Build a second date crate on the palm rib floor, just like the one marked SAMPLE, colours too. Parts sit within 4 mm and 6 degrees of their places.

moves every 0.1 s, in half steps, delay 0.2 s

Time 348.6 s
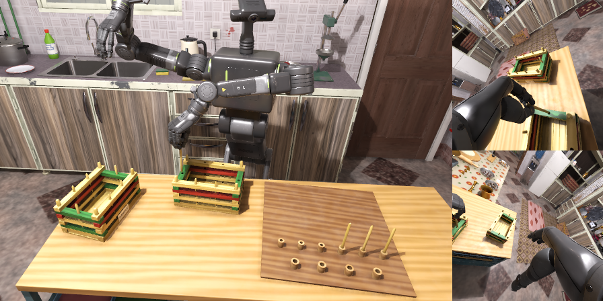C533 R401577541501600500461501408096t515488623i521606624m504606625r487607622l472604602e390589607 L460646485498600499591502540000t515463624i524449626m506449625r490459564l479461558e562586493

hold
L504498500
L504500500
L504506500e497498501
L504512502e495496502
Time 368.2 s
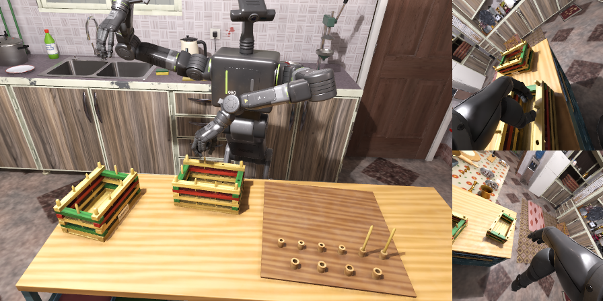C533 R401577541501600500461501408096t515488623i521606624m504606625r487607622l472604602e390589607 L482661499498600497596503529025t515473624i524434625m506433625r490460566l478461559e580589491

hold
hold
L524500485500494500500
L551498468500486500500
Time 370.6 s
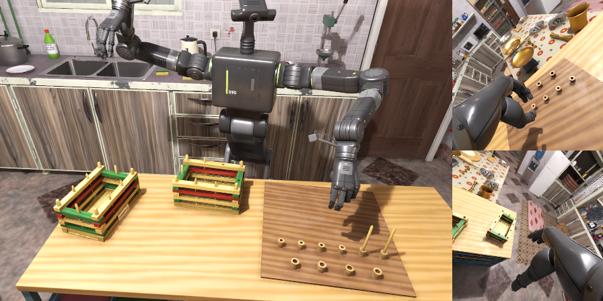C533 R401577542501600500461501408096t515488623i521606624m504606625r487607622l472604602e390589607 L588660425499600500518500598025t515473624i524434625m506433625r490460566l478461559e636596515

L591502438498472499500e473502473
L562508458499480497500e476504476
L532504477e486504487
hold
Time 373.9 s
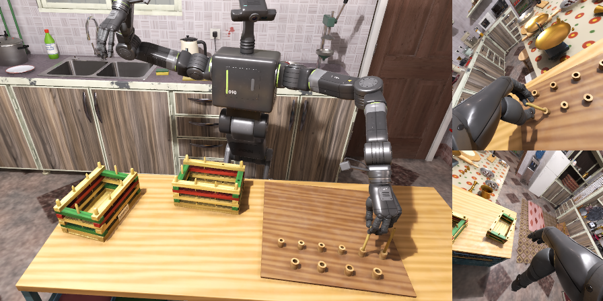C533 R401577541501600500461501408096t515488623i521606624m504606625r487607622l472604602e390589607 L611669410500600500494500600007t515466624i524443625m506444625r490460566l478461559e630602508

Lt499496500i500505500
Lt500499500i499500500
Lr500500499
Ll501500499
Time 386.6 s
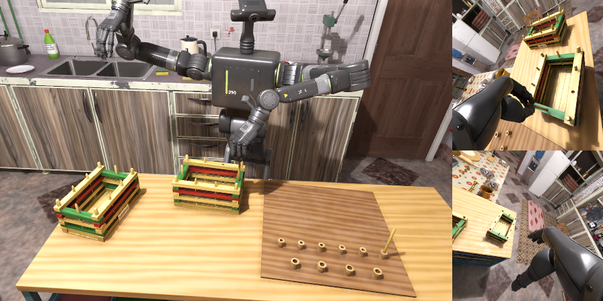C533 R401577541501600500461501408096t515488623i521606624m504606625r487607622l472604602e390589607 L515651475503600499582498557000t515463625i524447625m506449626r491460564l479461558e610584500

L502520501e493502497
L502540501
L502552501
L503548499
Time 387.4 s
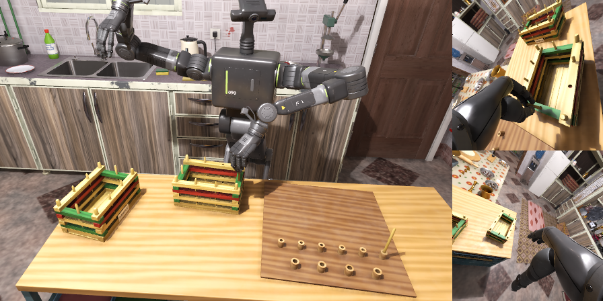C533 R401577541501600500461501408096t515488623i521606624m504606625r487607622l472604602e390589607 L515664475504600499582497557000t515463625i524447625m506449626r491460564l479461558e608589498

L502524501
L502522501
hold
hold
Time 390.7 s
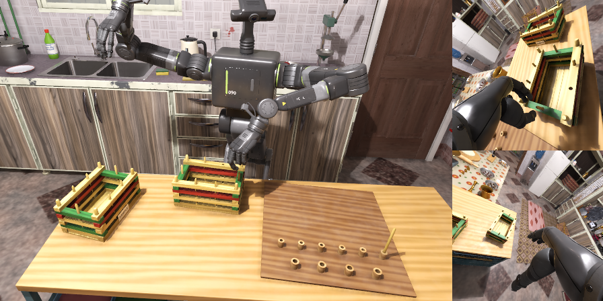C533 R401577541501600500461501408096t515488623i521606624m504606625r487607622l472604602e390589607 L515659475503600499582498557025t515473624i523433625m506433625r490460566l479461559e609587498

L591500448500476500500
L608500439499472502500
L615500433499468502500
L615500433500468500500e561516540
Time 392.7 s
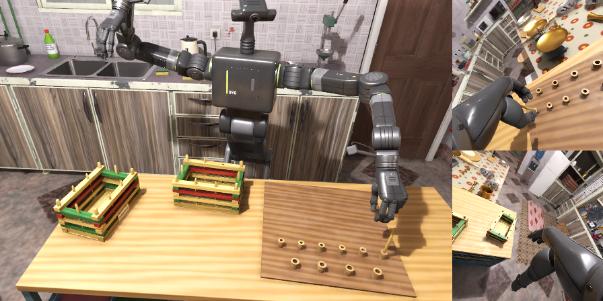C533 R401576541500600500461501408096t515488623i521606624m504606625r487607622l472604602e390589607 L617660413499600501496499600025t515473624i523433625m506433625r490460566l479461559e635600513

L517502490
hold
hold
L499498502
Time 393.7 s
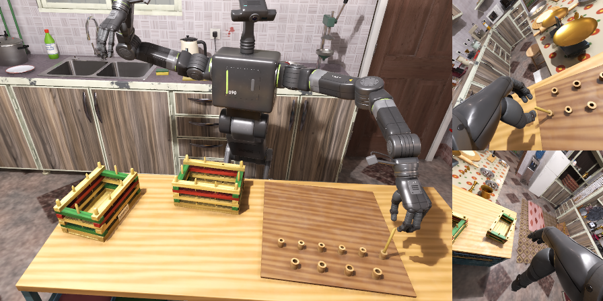C533 R401577541501600500461501408096t515488623i521606624m504606625r487607622l472604602e390589607 L628661407499600500485500599025t515473624i523433625m506433625r490460566l479461559e631602509

L499498502
hold
L501500503
L500510504
L499520506
L500526504
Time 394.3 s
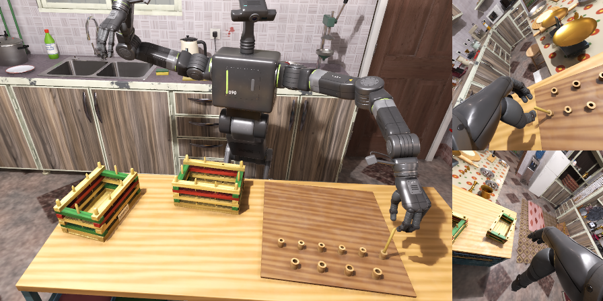C533 R401577541501600500461501408096t515488623i521606624m504606625r487607622l472604602e390589607 L627661407499600500485500599025t515473624i523433625m506433625r490460566l479461559e631602509

L501526503
L499526502
L499524502
L499514502
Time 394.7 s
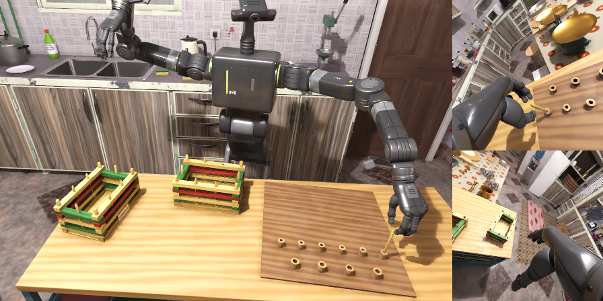C533 R401577541501600500461501408096t515488623i521606624m504606625r487607622l472604602e390589607 L627666408499600500485500599025t515473624i523433625m506433625r490460566l479461559e631604509

hold
hold
Lt500499500i500502500m500503500
Lt500497500i500504500m500505500
Li500504500m500505500
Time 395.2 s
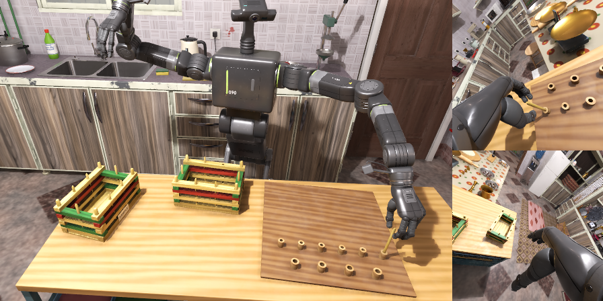C533 R401577541501600500461501408096t515488623i521606624m504606625r487607622l472604602e390589607 L627670408499600500485500599025t515473624i523433625m506433625r490460566l479461559e631605509

Lt500497501i500504500m500505500
Lt500497501i500504500m500505500
Lt500496500i500505500m500505500
Lt500494500i500505500m500506500
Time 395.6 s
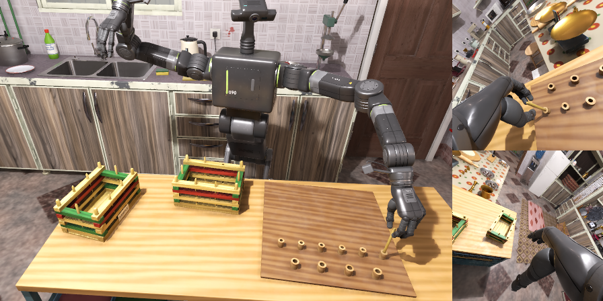C533 R401577541501600500461501408096t515488623i521606624m504606625r487607622l472604602e390589607 L627670408499600500485500599017t515470624i523438625m506439625r490460566l479461559e631605509

Lt500494500i500505500m500506500
Lt500495500i500505500m500506500
Lt500494500i500505500
Lt500498499i500501499m500501499
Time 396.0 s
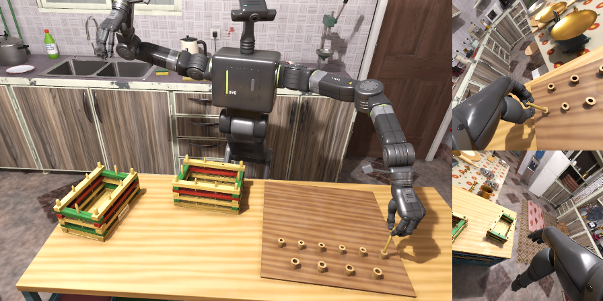C533 R401577541501600500461501408096t515488623i521606624m504606625r487607622l472604602e390589607 L627669408499600500485500599005t515464625i523444625m506446626r490460566l479461559e631605509

Lt500498499i500500499r500500499
Ll500500499
hold
Lr500500499
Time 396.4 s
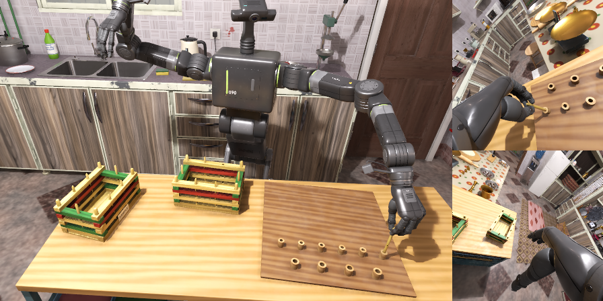C533 R401577541501600500461501408096t515488623i521606624m504606625r487607622l472604602e390589607 L627669408499600500485500599001t515462625i524446625m506448625r490460566l479461559e631605509

hold
L500482500
L500450500e501478503
L487418510500502500500e510460513
L464398526500510500500
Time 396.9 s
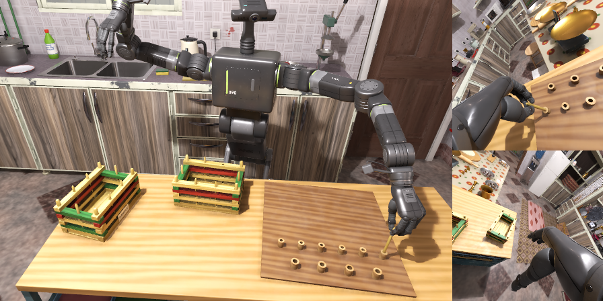C533 R401577541501600500461501408096t515488623i521606624m504606625r487607622l472604602e390589607 L627669408499600500485500599001t515462624i524445625m506448625r490460565l478461558e631605509

L435410548501520498500
L409440567501530498500
L391470579501536498500
L381482581500540500500e529494537
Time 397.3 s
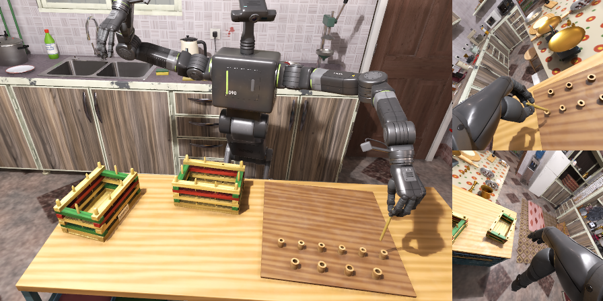C533 R401577541501600501461501408096t515488623i521606624m504606625r487607622l472604602e390589607 L621651412500600500492500600001t515462624i524445625m506448625r490460565l478461558e635597514

L379484580500540500500
L381486581502540501500
L382488579502538501500
L381488581502538501500e499490502
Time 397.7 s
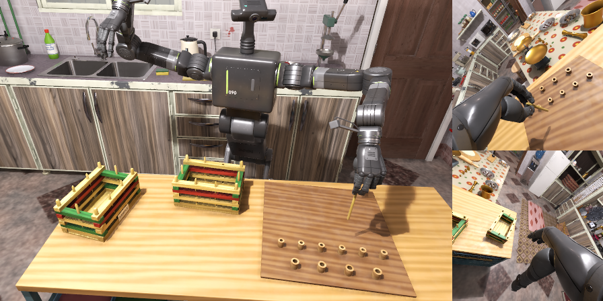C533 R401576542501600500461501408096t515488623i521606624m504606625r487607622l472604602e390589607 L598646428501600499518501598001t515462624i524445625m506448625r490460565l478461558e641596521

L380488583502538501500e492484494
L381488581502540501500e486482487
L381488581502540501500e480482480
L379488580500540500500e471478472
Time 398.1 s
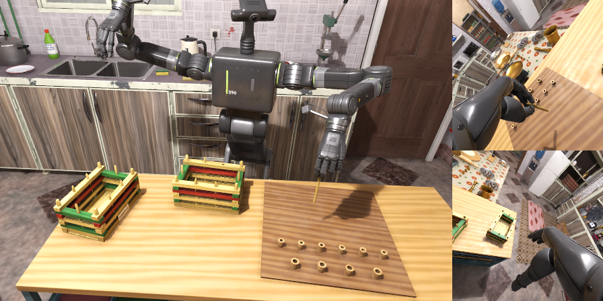C533 R401577542501600501461501408096t515488623i521606624m504606625r487607622l472604602e390589607 L574644445501600499543501590001t515462624i524445625m506448625r490460565l478461558e641594522

L381486581500538500500e463476466
L382486579502538501500e455472463
L385486578502538501500e448472459
L385486578502538501500e438468457
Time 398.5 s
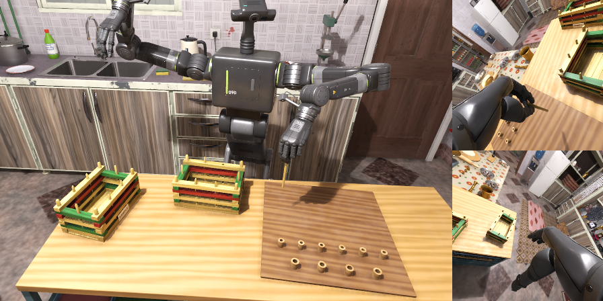C533 R401576542501600500461501408096t515488623i521606624m504606625r487607622l472604602e390589607 L550641461501600498566500575001t515462624i524445625m506448625r490460565l478461558e636590516

L384484580500538500500e428468455
L385484578500538500500e418464457
L386486579500538500500e413468459
L388486580501538503500e407472463
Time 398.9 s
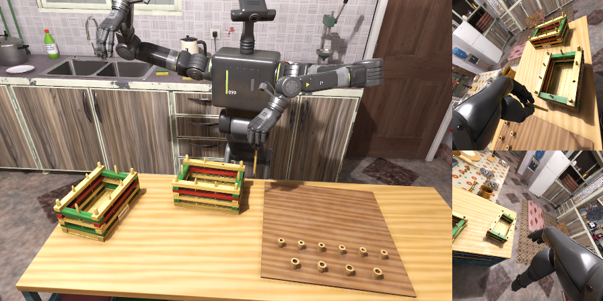C533 R401577542501600500461501408096t515488623i521606624m504606625r487607622l472604602e390589607 L526638477501600498584500555000t515462624i524445625m506448625r490460565l478461558e623583508

L410500565501532503500
L442522542501520503500
L474530519500508500500
L495518507i499501500
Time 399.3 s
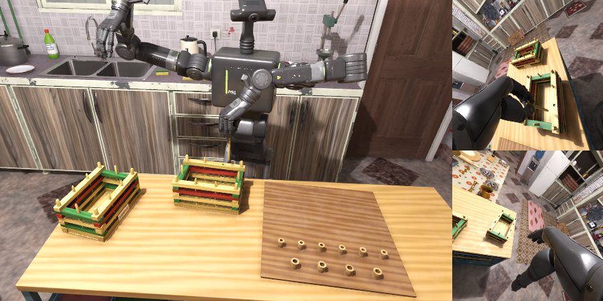C533 R400577542501600500461501408096t515488623i521606624m504606625r487607622l472604602e390589607 L503636493501600498595500531000t515462624i524445625m506448625r490460565l478461558e605578500

hold
L504500500501500503500
L502498501
hold
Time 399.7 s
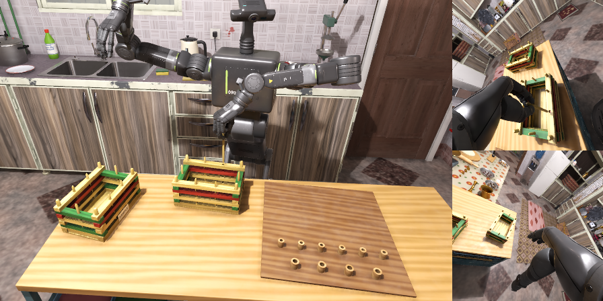C533 R401577541501600500461501408096t515488623i521606624m504606625r487607622l472604602e390589607 L500641496501600498596499528001t515462624i523445625m506448625r490460565l478461558e601579498

hold
hold
hold
L505498498
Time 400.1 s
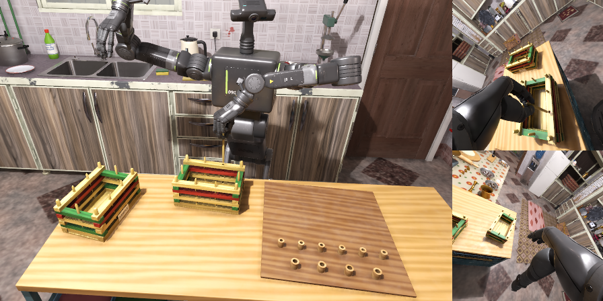C533 R401577542501600500461501408096t515488623i521606624m504606625r487607622l472604602e390589607 L500641496500600498596500528001t515462624i523445626m506448625r490460565l478461558e601579498

hold
hold
hold
L501504498504500500500
L501508498508500501500t499499500
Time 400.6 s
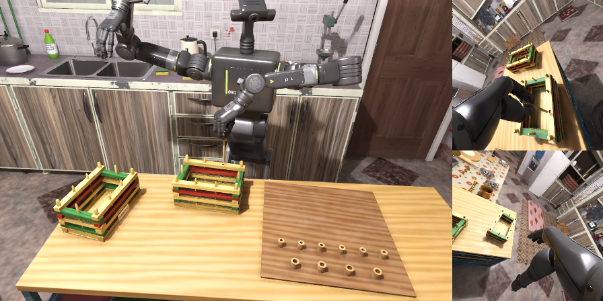C533 R401577542501600500461501408096t515488623i521606624m504606625r487607622l472604602e390589607 L500640496500600498596500528001t515462624i523445626m506448625r490460565l478461558e602579498

L501510498
L503508499504500502500
hold
hold
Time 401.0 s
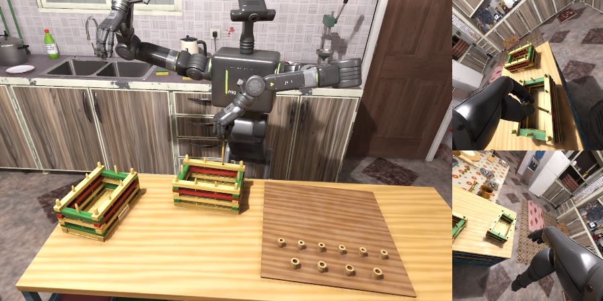C533 R401577541501600500461501408096t515488623i521606624m504606625r487607622l472604602e390589607 L500642495500600502596500528001t515462625i523445626m506448625r490460565l478461558e602581498

Lt500499499
hold
hold
hold
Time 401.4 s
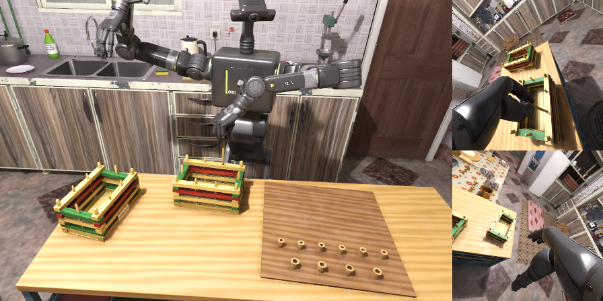C533 R401577542501600500461501408096t515488623i521606624m504606625r487607622l472604602e390589607 L500643496500600503596499528001t515462624i523445626m506448625r490460565l478461558e602582497

L504500502
L504506502
L504514502
L502518501
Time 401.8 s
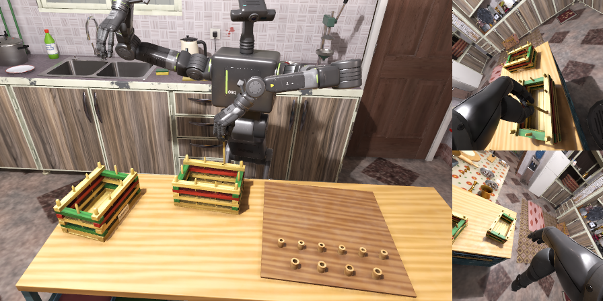C533 R401577542501600500461501408096t515488623i521606624m504606625r487607622l472604602e390589607 L500643496500600503596500528001t515462624i523445625m506448625r490460565l478461558e602582497

L500518500501500498500
L500512500
L501506498499500497500
L503500499
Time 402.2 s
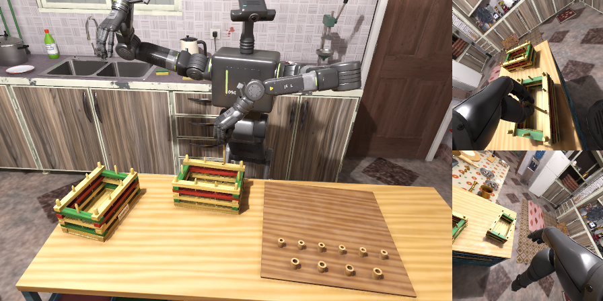C533 R401577542501600500461501408096t515488623i521606624m504606625r487607622l472604602e390589607 L500646496500600503596499528001t515462624i523445625m506448625r490460565l478461558e601583497

Lt501499500
hold
L502492501
L502484501
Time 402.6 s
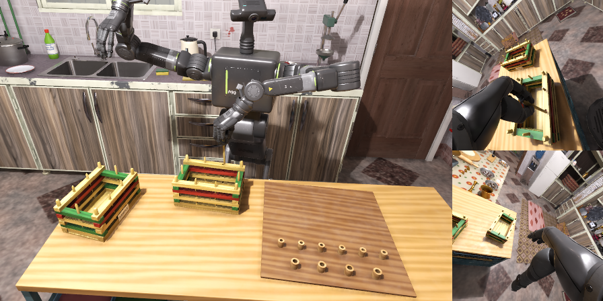C533 R401577542501600500461501408096t515488623i521606624m504606625r487607622l472604602e390589607 L500647496501600502596498528001t515463624i523445625m506448625r490460565l478461558e601583497

L502480501e498486505
hold
hold
hold
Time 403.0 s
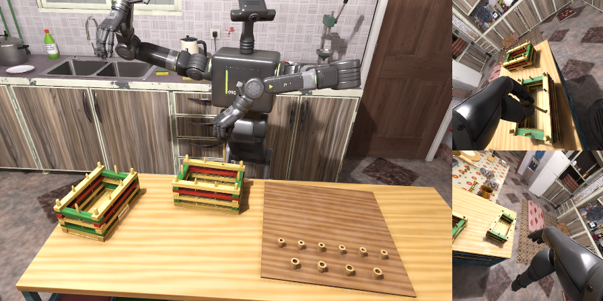C533 R401577541501600500461501408096t515488623i521606624m504606625r487607622l472604602e390589607 L500644496501600502596498528001t515463624i523445626m506448625r490460565l478461558e601582497

hold
L503504497502500505500
L503508497502500510500
L503510497
L503506499
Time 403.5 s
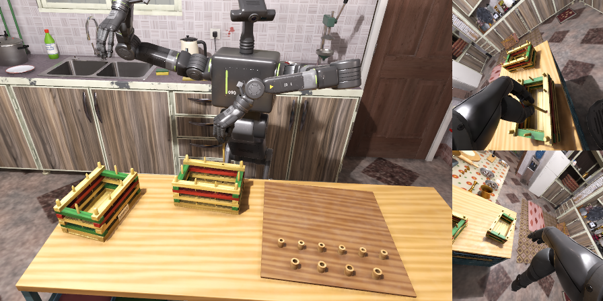C533 R401577542501600500461501408096t515488623i521606624m504606625r487607622l472604602e390589607 L500645496499600503596500528001t515463624i523445626m506448625r490460565l478461558e601582497

hold
hold
hold
hold
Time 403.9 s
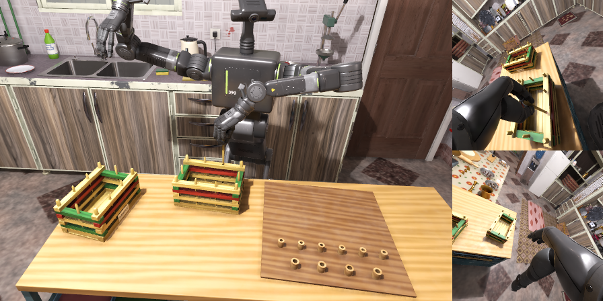C533 R401577541501600500461501408096t515488623i521606624m504606625r487607622l472604602e390589607 L500646495497600503596502528001t515463624i523445626m506448625r490460565l478461558e603584497

hold
L504506500t500499500
L503514499
L504520502499500502500
L504518502
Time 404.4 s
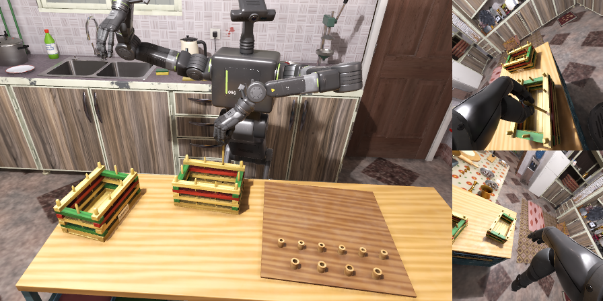C533 R401577542501600500461501408096t515488623i521606624m504606625r487607622l472604602e390589607 L500647495497600503596502528001t515463624i523445626m506448625r490460565l478461558e603584497

L504512502
hold
hold
hold
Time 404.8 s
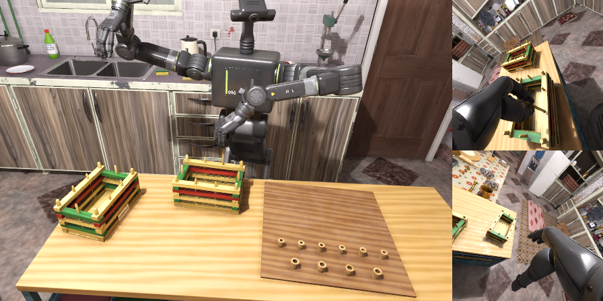C533 R401577541501600500461501408096t515488623i521606624m504606625r487607622l472604602e390589607 L500650495496600503596503528001t515463625i523445626m506448625r490460565l478461558e603586496

L503518499
L503540499
L503554499e493522490
L502552501
L500546500
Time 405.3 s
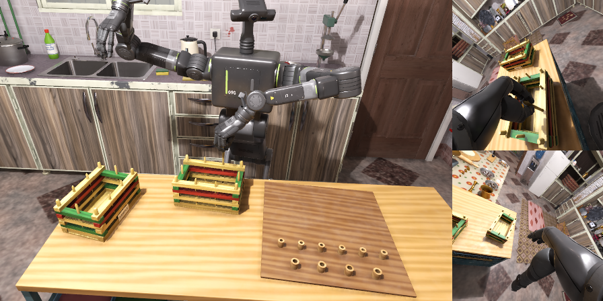C533 R401577542501600500461501408096t515488623i521606624m504606625r487607622l472604602e390589607 L500656495497600503596502528001t515463625i523445626m506448625r490460564l478461558e602588495

L500542500
L501532498
L502528501
L502524501
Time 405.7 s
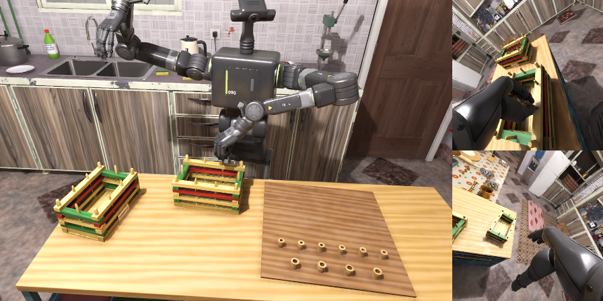C533 R401577542501600500461501408096t515488623i521606624m504606625r487607622l472604602e390589607 L500665495497600503596502528001t515463625i523445626m506448625r490460565l478461558e601593494

L502520501
L502512501
hold
hold
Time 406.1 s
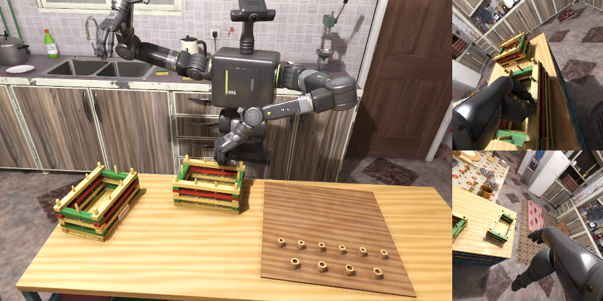C533 R401577541501600500461501408096t515488623i521606624m504606625r487607622l472604602e390589607 L500670495496600503596503528001t515463625i523445626m506448625r490460565l478461558e600597493

hold
Li500501500
Lt500501500i500499500m500499500
Lt500502500i500498500m500498500
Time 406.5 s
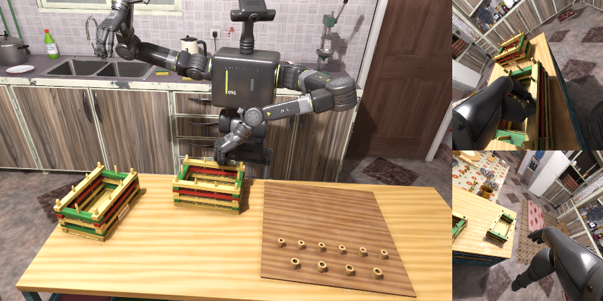C533 R401577542501600500461501408096t515488623i521606624m504606625r487607622l472604602e390589607 L500670495496600503596503528001t515463624i523445626m506448625r490460565l478461558e600597493

Lt500503500i500498500m500497500
Lt500504500i500497500m500497500
Lt500506500i500495500m500493500
Lt500512500i500491500m500488500r500500501l500500501
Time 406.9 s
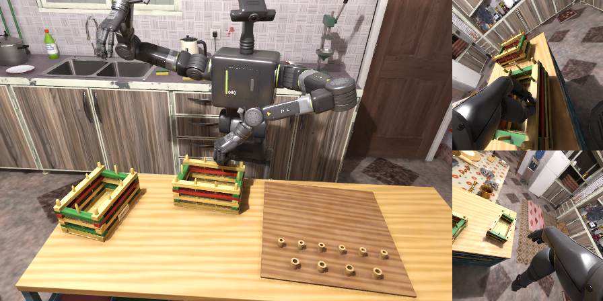C533 R401577542501600500461501408096t515488623i521606624m504606625r487607622l472604602e390589607 L500670495496600503596503528005t515464624i523443626m506446625r490460564l478461558e600597493

Lt500512500
Lt500510500r500500501
Lt500506500
Lt500501500
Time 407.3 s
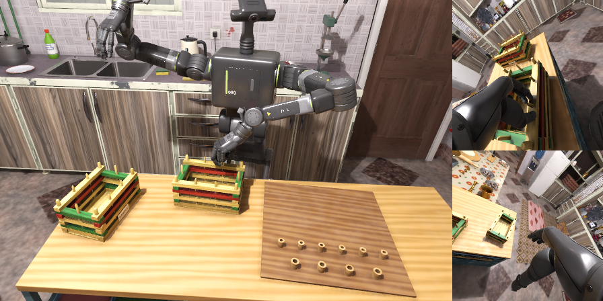C533 R401577542501600500461501408096t515488623i521606624m504606625r487607622l472604602e390589607 L500670495496600503596503528026t515476624i523434626m506434625r490460565l478461559e600597493

L503496499t500498500
L504480500t500496500
L504462500t500496500e506468507
L502446501t500496500
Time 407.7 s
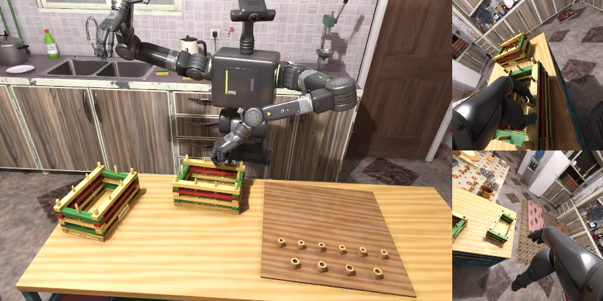C533 R401577541501600500461501408096t515488623i521606624m504606625r487607622l472604602e390589607 L500670495497600503596502528029t515478624i523434626m506434625r490460566l478461559e600597493

L502442501t500498500
L503460499
L503482499
hold
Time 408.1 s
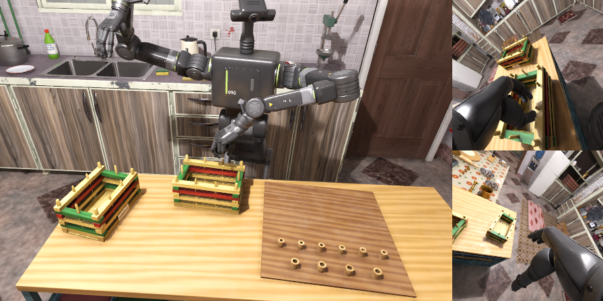C533 R401577542501600500461501408096t515488623i521606624m504606625r487607622l472604602e390589607 L500660495496600503596503528025t515474624i523434626m506434625r490460566l478461559e601591494

hold
hold
L505470504t500506500i500494499m500494500
L513442510t500511500i500488499m500488500
L530428526t500516500i500484500m500484500
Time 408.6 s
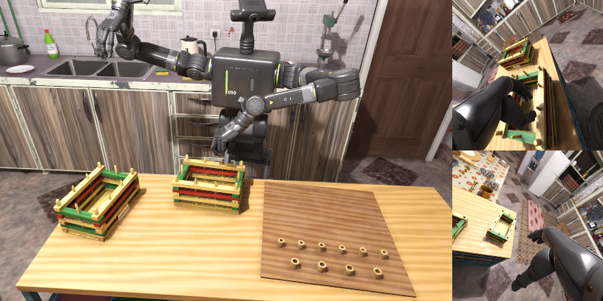C533 R401577541501600500461501408096t515488623i521606624m504606625r487607622l472604602e390589607 L500659495496600503596503528025t515474624i523434626m506434625r490460566l478461559e601590495

L548436545t500517500i500483500m500483500e549462533
L558442556t500518500i500483500m500483500l501500500
L557446558t500518500i500483500m500483500
L550456550500500500500t500517498i500486500m500483500
